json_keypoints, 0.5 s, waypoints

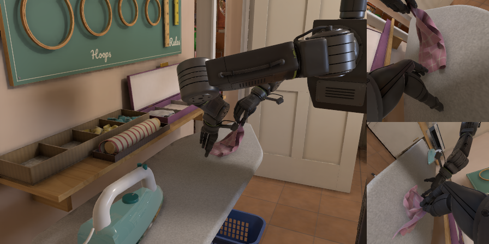R 392 -124 986, 39 6 -92, 15 98 13, 0, tips 11 37 104, 22 40 105, 2 40 106, -10 38 102, -23 40 92. L 459 32 908, 18 23 -96, -34 93 15, 80, tips 13 7 104, 18 -86 105, 3 -85 105, -11 -86 102, -23 -85 87. Base. Camera -9 1013 1366, 48 -82 -30, -86 -50 0
{"right": {"points": [345.0, -131.2, 1096.5, 390.7, -133.9, 985.2, 393.6, -114.3, 987.7], "thumb": [11.3, 37.2, 103.5], "index": [22.1, 39.6, 104.7], "middle": [1.6, 40.1, 106.2], "ring": [-10.3, 38.3, 102.1], "little": [-23.2, 39.9, 91.9]}, "left": {"points": [437.9, 4.9, 1022.8, 442.1, 78.3, 915.6, 476.4, -14.3, 900.2], "thumb": [12.7, 7.0, 104.3], "index": [17.7, -85.6, 105.4], "middle": [3.3, -85.4, 105.1], "ring": [-10.7, -85.8, 101.8], "little": [-23.3, -85.3, 87.2]}, "base": [0.0, 0.0, 0.000]}

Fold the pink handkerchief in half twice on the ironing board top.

{"right": {"points": [344.9, -131.3, 1096.3, 390.6, -133.9, 985.0, 393.5, -114.3, 987.5], "thumb": [15.0, 55.0, 95.3], "index": [17.0, 30.5, 100.6], "middle": [3.9, 32.3, 101.9], "ring": [-10.3, 39.1, 102.1], "little": [-23.1, 40.6, 91.9]}, "left": {"points": [436.1, 2.9, 1017.4, 440.2, 76.1, 910.1, 474.5, -16.4, 894.7], "thumb": [12.8, 7.4, 104.4], "index": [17.6, -84.8, 105.4], "middle": [3.4, -85.1, 105.0], "ring": [-10.7, -85.2, 102.6], "little": [-23.2, -85.4, 87.5]}, "base": [-0.1, -0.1, 0.000]}
